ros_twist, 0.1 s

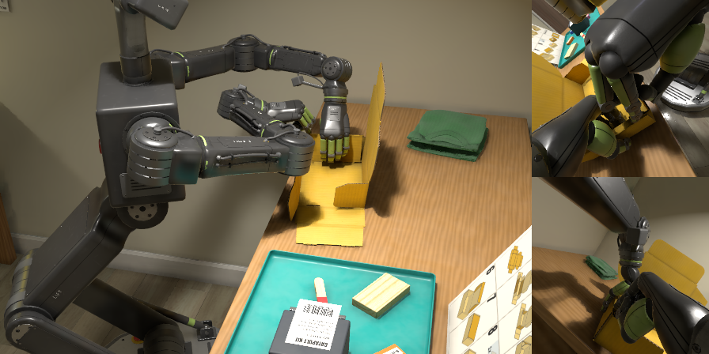R 438 154 925, 57 3 -82, 82 -12 57, 0, tips 21 44 80, 17 49 125, 6 44 75, -10 40 67, -23 39 60. L 487 132 866, 3 18 -98, 26 95 18, 24, tips 15 -26 125, 21 -64 125, 4 -65 125, -13 -62 122, -28 -62 109. Base. Camera 67 -1422 1732, 14 85 -50, 98 -17 -2

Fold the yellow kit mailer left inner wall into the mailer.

right_twist: {linear: {x: 0.003, y: 0.000, z: -0.011}, angular: {x: 0.00, y: 0.00, z: 0.00}}
right_gripper: {position: 0.000}
right_thumb: {thumb_x: 0.000, thumb_y: 0.000, thumb_z: 0.000}
right_index: {index_x: 0.000, index_y: 0.000, index_z: 0.000}
right_middle: {middle_x: 0.000, middle_y: 0.000, middle_z: 0.000}
right_ring: {ring_x: 0.000, ring_y: 0.000, ring_z: 0.000}
right_little: {little_x: 0.000, little_y: 0.000, little_z: 0.000}
left_twist: {linear: {x: -0.004, y: 0.000, z: 0.002}, angular: {x: 0.00, y: 0.00, z: 0.00}}
left_gripper: {position: 0.022}
left_thumb: {thumb_x: 0.000, thumb_y: 0.000, thumb_z: 0.000}
left_index: {index_x: 0.000, index_y: 0.000, index_z: 0.000}
left_middle: {middle_x: 0.000, middle_y: 0.000, middle_z: 0.000}
left_ring: {ring_x: 0.000, ring_y: 0.000, ring_z: 0.000}
left_little: {little_x: 0.000, little_y: 0.000, little_z: 0.000}
cmd_vel: {linear: {x: 0.000, y: 0.000}, angular: {z: 0.00}}
